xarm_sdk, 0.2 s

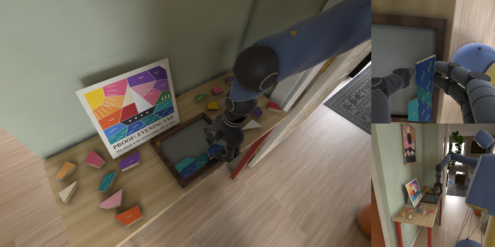R 571 -20 56, 1 -1 -100, -92 -38 0, 31, tips 0 -43 177, 15 10 174, -15 10 174. Base. Camera 308 216 629, 57 -21 -80, -26 -96 7
arm.set_servo_cartesian([571.4, -19.7, 56.4, -179.9, -0.8, -67.5])
arm.set_gripper_position(173)
arm.move_thumb(0.0, -43.2, 177.3)
arm.move_index(15.2, 10.4, 174.4)
arm.move_middle(-15.2, 10.2, 174.4)
base.move(0.0, 0.0, 0.0)

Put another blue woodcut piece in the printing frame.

arm.set_servo_cartesian([572.2, -19.1, 53.6, -177.4, -0.8, -67.6])
arm.set_gripper_position(91)
arm.move_thumb(0.0, -36.0, 176.2)
arm.move_index(15.2, 5.5, 172.4)
arm.move_middle(-15.2, 5.3, 172.3)
